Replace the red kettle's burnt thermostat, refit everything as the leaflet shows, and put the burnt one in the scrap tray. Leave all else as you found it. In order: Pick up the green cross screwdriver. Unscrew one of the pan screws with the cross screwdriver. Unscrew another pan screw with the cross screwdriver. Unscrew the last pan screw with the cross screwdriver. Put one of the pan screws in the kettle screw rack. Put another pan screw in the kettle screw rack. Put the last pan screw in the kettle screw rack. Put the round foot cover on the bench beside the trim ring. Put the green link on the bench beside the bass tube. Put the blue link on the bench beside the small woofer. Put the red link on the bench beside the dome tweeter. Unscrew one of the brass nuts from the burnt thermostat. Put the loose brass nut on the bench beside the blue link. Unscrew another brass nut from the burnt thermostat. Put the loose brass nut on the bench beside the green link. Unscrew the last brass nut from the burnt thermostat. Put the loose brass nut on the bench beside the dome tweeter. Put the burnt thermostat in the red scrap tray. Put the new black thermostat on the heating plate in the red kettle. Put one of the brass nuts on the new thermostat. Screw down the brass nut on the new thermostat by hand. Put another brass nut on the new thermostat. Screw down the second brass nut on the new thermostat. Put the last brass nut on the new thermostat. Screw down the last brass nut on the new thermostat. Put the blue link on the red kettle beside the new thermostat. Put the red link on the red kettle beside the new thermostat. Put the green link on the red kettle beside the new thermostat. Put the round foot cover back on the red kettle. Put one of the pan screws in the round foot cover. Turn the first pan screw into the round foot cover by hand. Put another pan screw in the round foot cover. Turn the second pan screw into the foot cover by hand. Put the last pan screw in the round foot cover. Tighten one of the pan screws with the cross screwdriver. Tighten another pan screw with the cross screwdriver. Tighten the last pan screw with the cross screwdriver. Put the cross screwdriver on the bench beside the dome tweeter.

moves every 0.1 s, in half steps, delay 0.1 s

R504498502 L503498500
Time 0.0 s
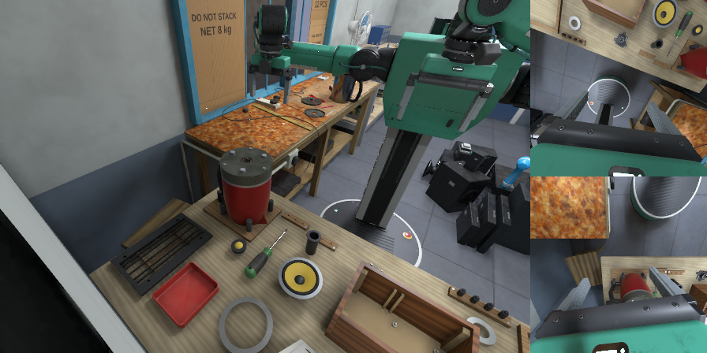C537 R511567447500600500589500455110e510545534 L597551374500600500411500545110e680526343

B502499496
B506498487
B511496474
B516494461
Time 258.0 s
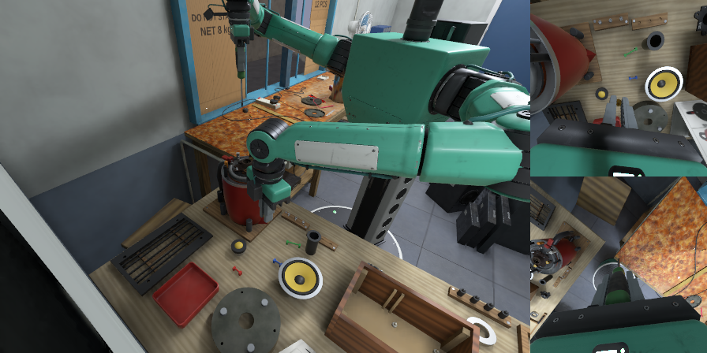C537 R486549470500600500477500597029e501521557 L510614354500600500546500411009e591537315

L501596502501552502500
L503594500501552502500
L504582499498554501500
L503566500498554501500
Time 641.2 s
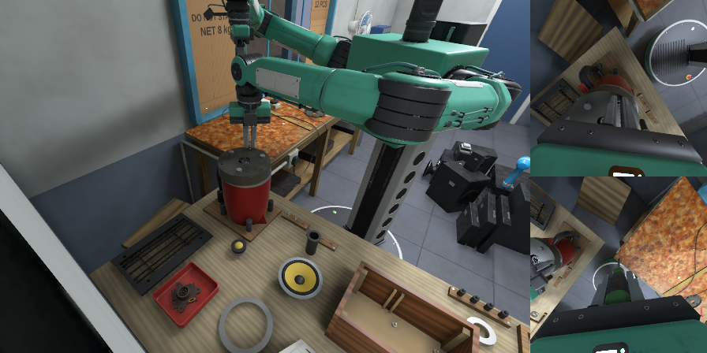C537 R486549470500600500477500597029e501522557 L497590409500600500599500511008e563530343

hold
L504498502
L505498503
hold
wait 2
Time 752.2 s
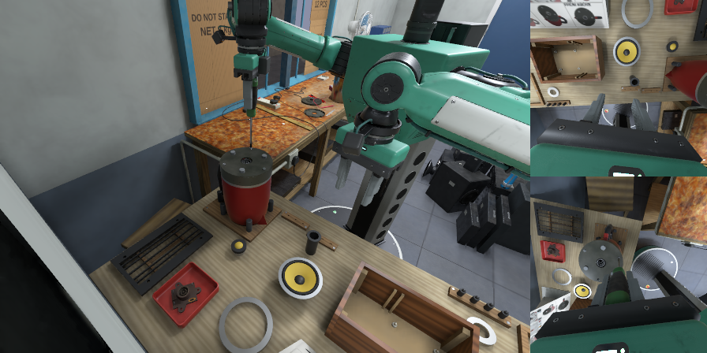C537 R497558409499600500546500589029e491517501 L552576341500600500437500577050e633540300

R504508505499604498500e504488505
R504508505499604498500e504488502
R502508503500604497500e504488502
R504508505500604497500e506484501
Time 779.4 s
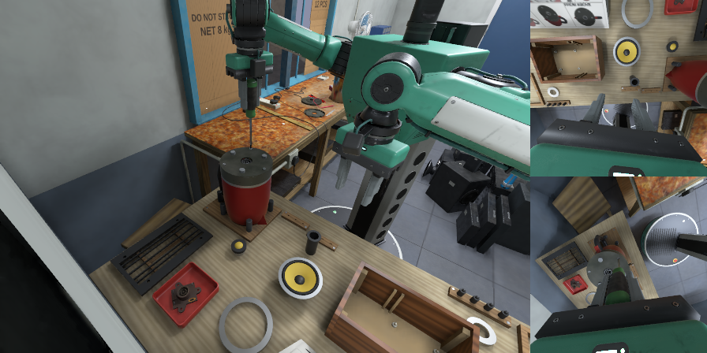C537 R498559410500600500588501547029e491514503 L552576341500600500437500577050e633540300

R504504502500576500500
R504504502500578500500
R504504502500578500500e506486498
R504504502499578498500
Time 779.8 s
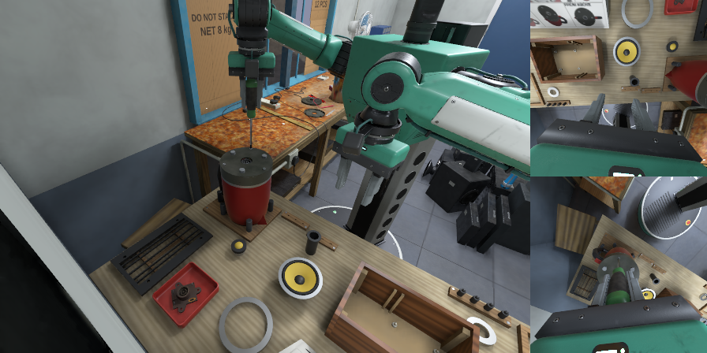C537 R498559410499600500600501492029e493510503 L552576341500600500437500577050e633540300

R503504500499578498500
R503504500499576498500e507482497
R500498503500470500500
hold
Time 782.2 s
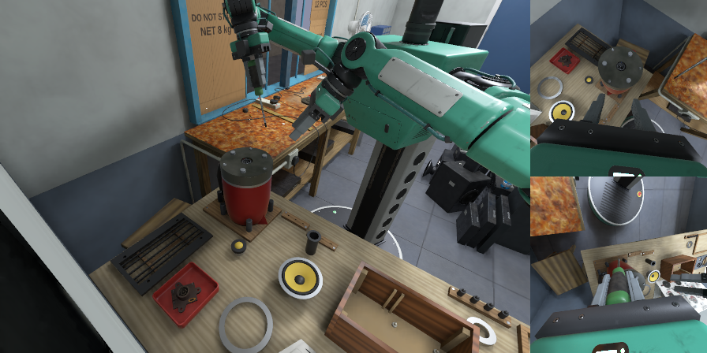C537 R503554443527593474577463448029e497521548 L524563395442580517529501596050e603540309

R532528489492514481500 L487448644517554535500
R536522471492514481500 L499448627521554532500
R534510473492514481500 L508452606521550529500
R522500485496508488500 L499480572514530517500
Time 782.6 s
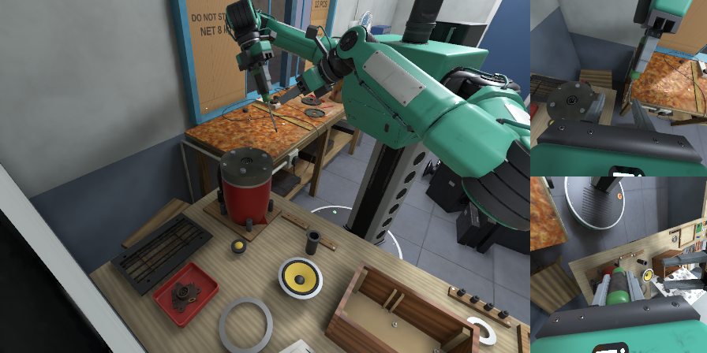C537 R509559440537586466565449443029e497526550 L523553424439561551564500577050e592545314

L485512542
R503498500499500498500 L474528531501502502500
L469532532
L469532532
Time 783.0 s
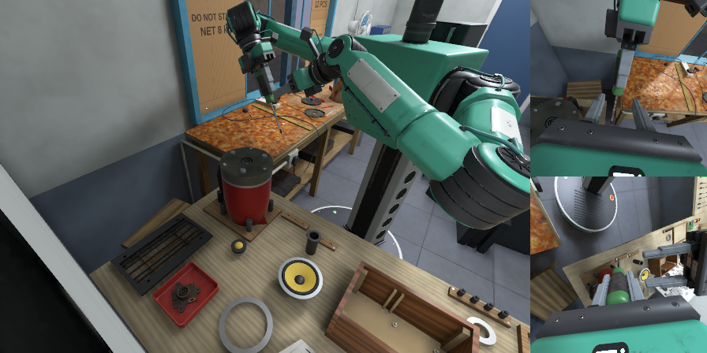C537 R510559439539585464563447443029e496526550 L517557432440558555568501574050e584550319

L471530531
L476524524
L485516517501500502460
L493508508501500502460
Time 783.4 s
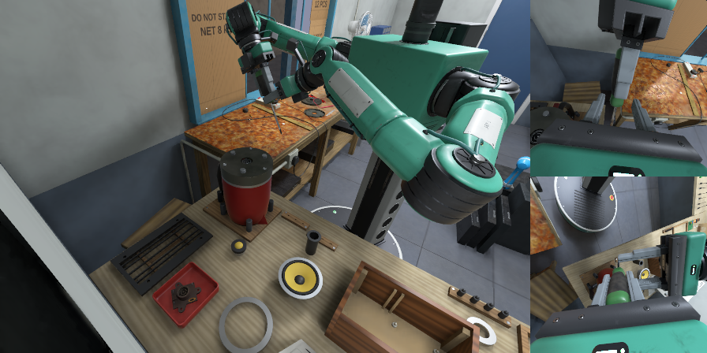C537 R510559439539585464563447443029e496526550 L511563438440558555567500574050e579553324

L500500503500500500460
hold
L504498499
hold
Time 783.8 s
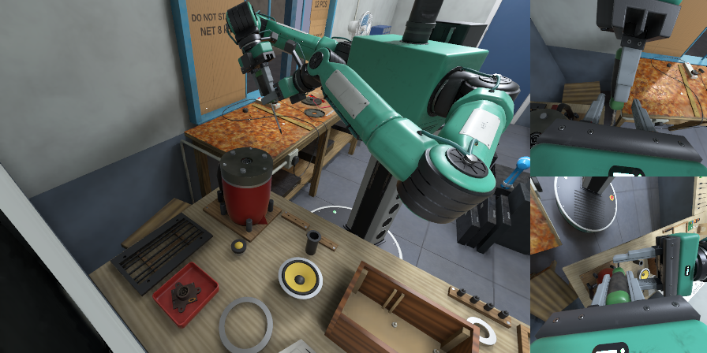C537 R510559439539585464563447443029e496526550 L511563438440558555567500574045e578553325

L503498498500500500460
L504498502501500502473
hold
L507498502500502500500
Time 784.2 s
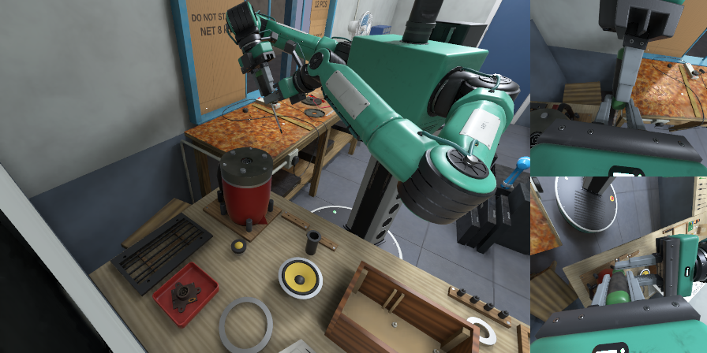C537 R510559439539585465563448443029e496526550 L511564438439557555567501574027e578554325

hold
hold
L504498502
hold
hold
R503498498498500501519
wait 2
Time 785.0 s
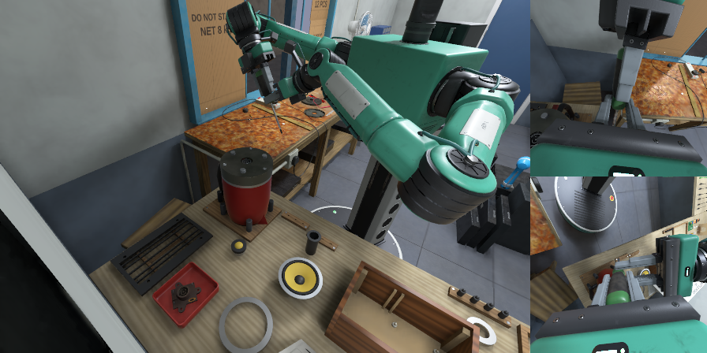C537 R510559439539585464563447443047e497526550 L511564438440558555568501574027e578553325

hold
R501494502
R495480507
R486462514
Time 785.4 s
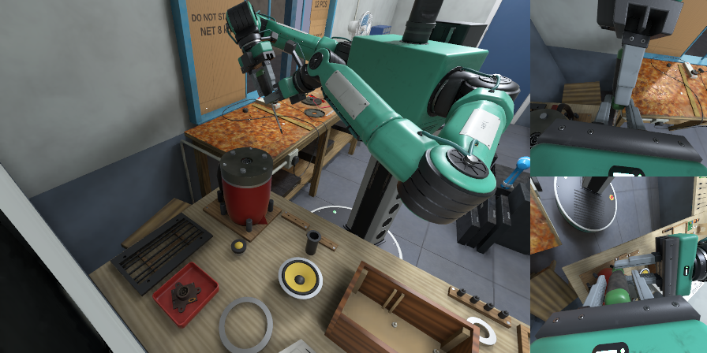C537 R509558440539585464563447443048e497526551 L511564438440558555568500574027e578553325

R478448520
R474442526e508482507
R477446523e508482507
R485456517e504486499
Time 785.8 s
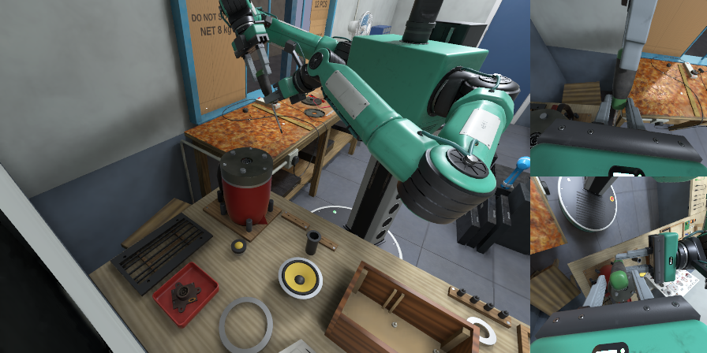C537 R504546445539585464563447443048e499523553 L511564438440558555568501574027e578553325

R492468509
R495478504
R498488501
hold
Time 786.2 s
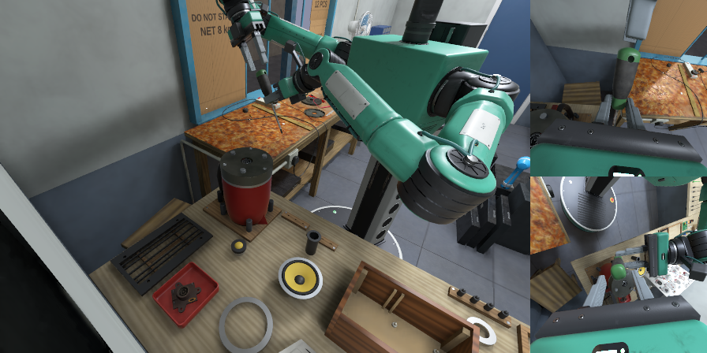C537 R502541446539585464563447443048e499521553 L511564438440558555568500574027e578553325

hold
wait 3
R505498496
R506498495
hold
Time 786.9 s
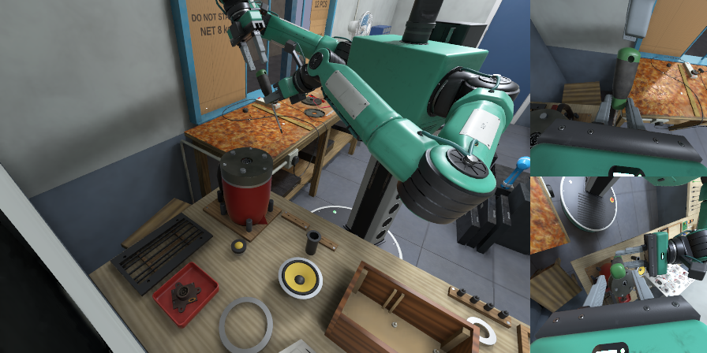C537 R502541446539585464563447443048e499521553 L511564438440558555568500574027e578553325

hold
hold
L512526473490500488500
L521552443477500475500
L519558418472500468500
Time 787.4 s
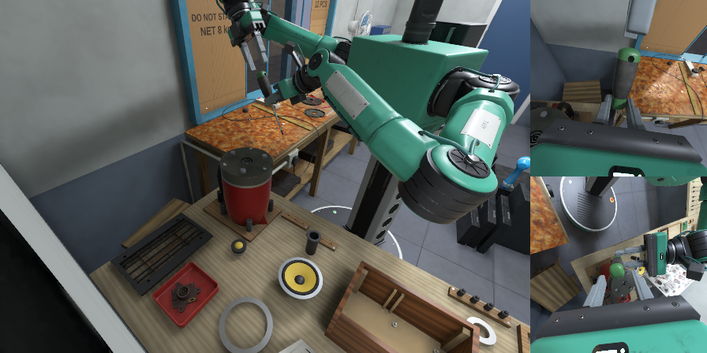C537 R502541446539585464563447443048e499521553 L512568434444564552568500574027e581551322

L514554402472500468500
L507546384471498470500
L500540369471496470500
Re499500498 L495536350474480467500e538474474
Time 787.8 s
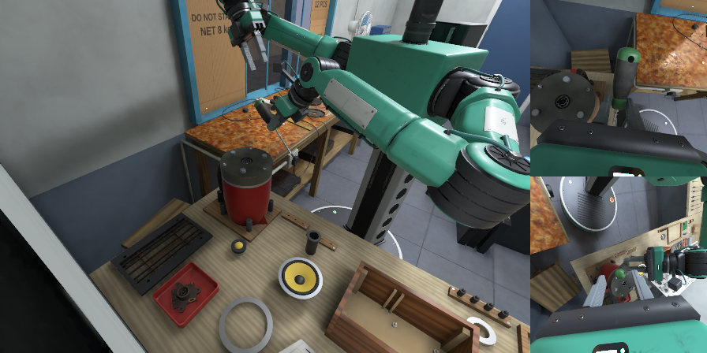C537 R502541446539585464563447443048e499521553 L514579412461585535567500574027e589547316

L493534334475460466500e538474477
L498536338477444465500e530476483
L505542350480432462500
L515550365486428460500
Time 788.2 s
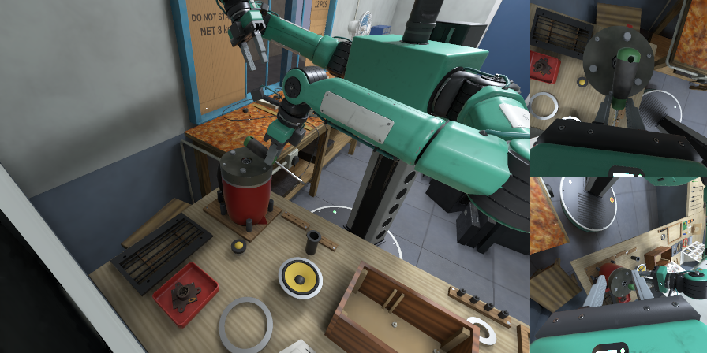C537 R502542446539585464563447443048e499522553 L513588377479597510540499592027e596542312

L521560386490430462500
L507574413496430475500
L487584442498428488500
L483594470499428498500
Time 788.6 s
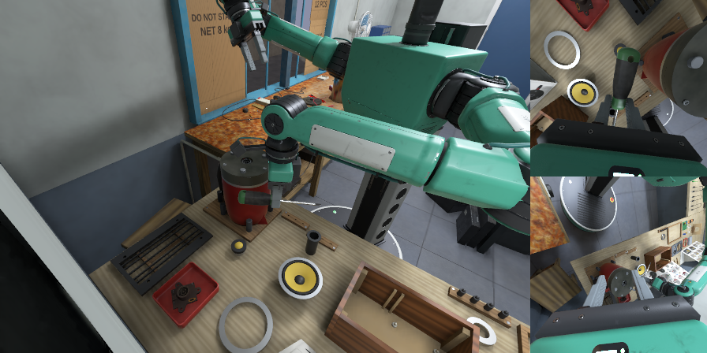C537 R502541446539585464563447443048e499522553 L514603355500600501488499599027e597547311

L490602490498430501500
L496606501498430501500
L497608505498432501500
L498602507500440503500
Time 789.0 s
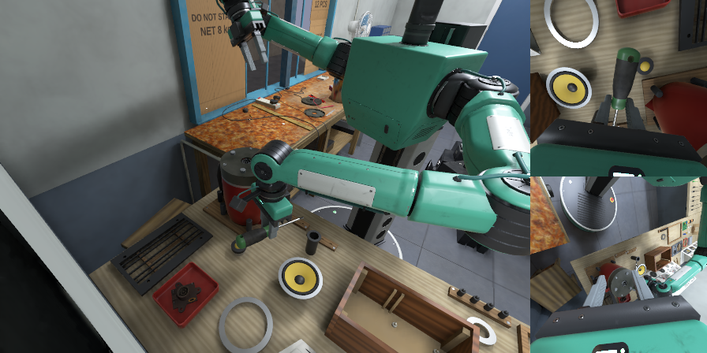C537 R502541446539585464563447443048e499522553 L512625353501600500438501579027e595559313

L498590507500452503500e487542516
L499566506500472500500
L500540503
L501520502
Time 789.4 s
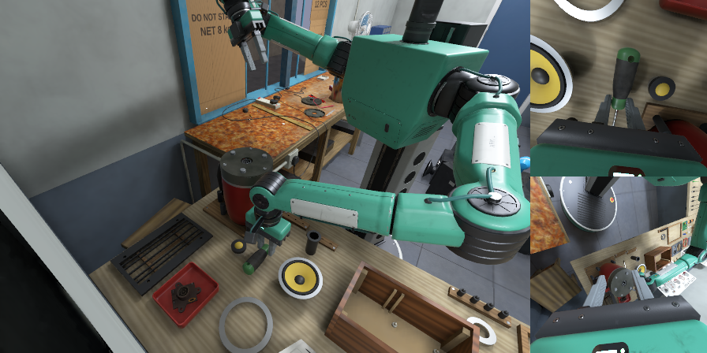C537 R502541446539585464563447443048e499521553 L511643354501600500418501557027e593566316

hold
hold
hold
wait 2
L503502500
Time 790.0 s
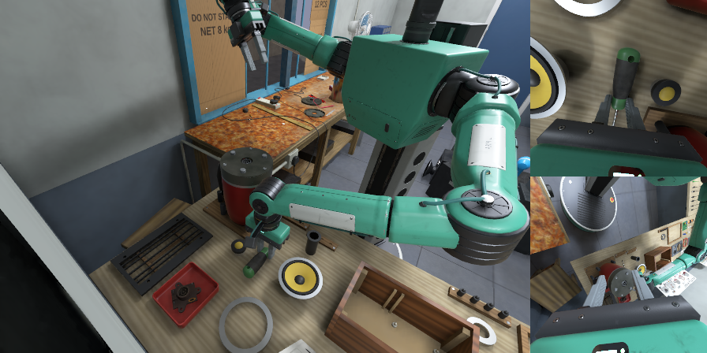C537 R502541446539585464563447443048e499521553 L511645354501600500418501558027e593566316

L501506502
L503498500
hold
hold
L500498500
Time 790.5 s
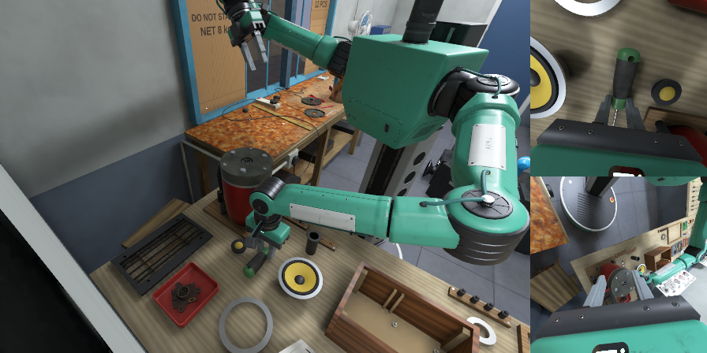C537 R502541446539585464563447443048e499521553 L511645354501600500418501558027e593566316

hold
hold
L503498500500500500520
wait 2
L501498502500500503500
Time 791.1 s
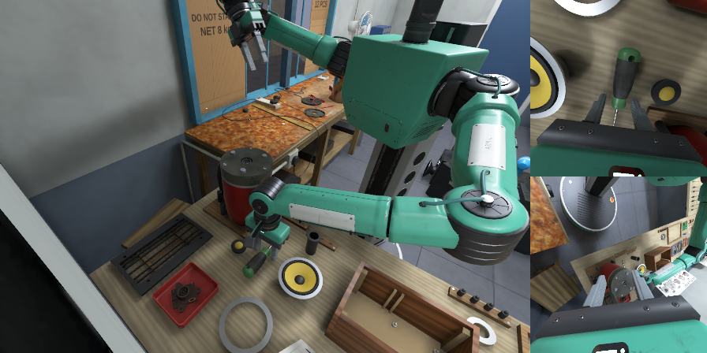C537 R502541446539585464563447443048e499521553 L511645354501600500418501558047e593566316

hold
hold
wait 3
L503500498
L505500496
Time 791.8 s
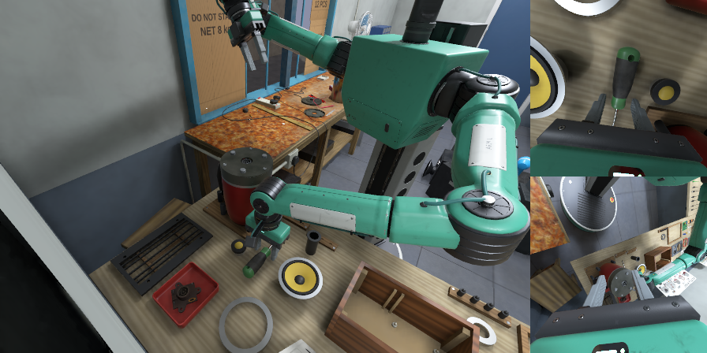C537 R502541446539585464563447443048e499521553 L511645354500600500418500558047e593566316

L503498498
hold
hold
L504482502
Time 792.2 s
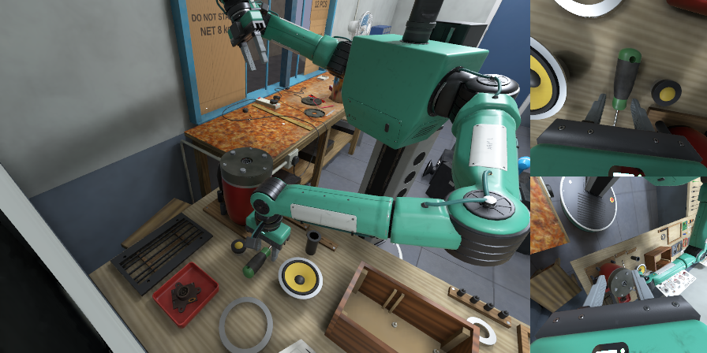C537 R502541446539585464563447443048e499521553 L511645354500600500418500558047e593566315

L504464502
L503454500
L503446500
L504432502
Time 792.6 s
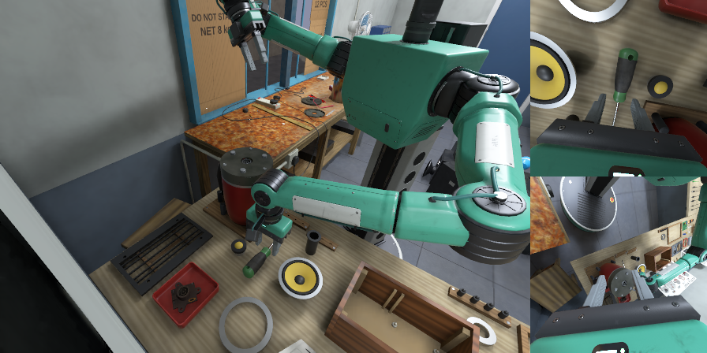C537 R502541446539585464563447443048e499521553 L512636354499600500418500558047e594562314

L510418503
L527418504
L545428508
L549444510
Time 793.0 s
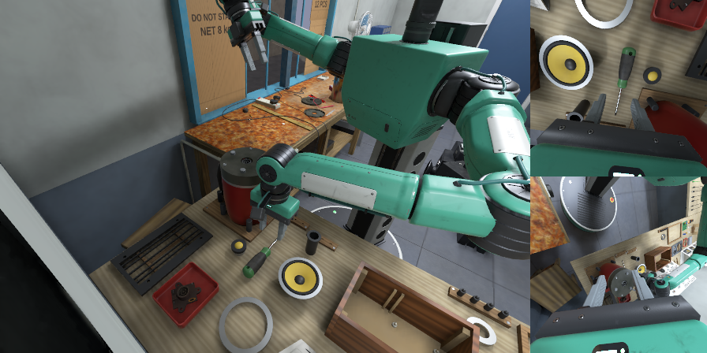C537 R502541446539585464563447443048e499521553 L517619355499600500418500558047e599554311

L543460512
L532474511
L521484507
L512492503
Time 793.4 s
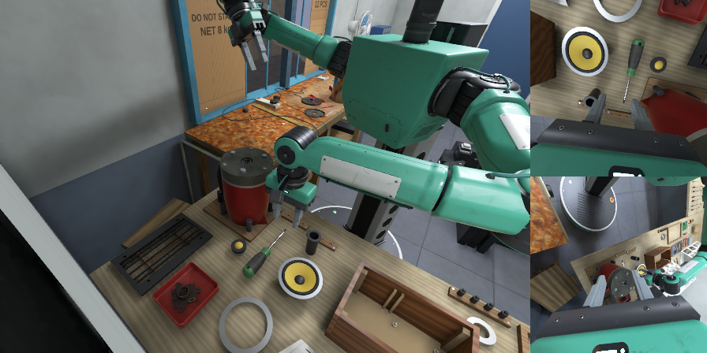C537 R502541446539585464563447443048e499521553 L524613357499600500418500558047e603552308

hold
hold
hold
hold
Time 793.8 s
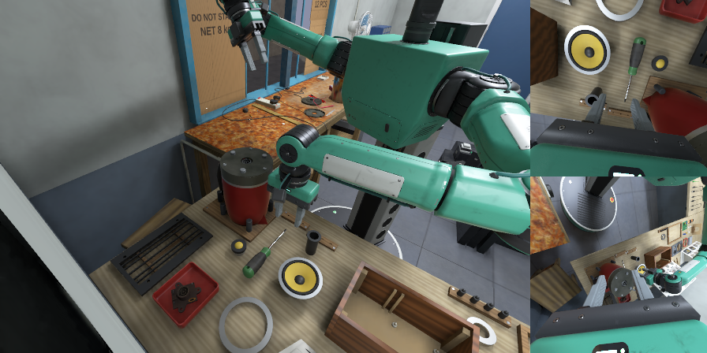C537 R502541446539585464563447443048e499521553 L524612357500600500418500558047e604551308

hold
hold
hold
hold
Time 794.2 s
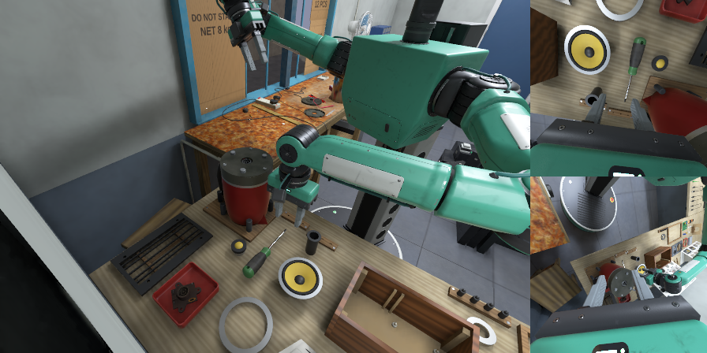C537 R502541446539585464563447443048e499521553 L524612357500600500418500558047e604551308

done
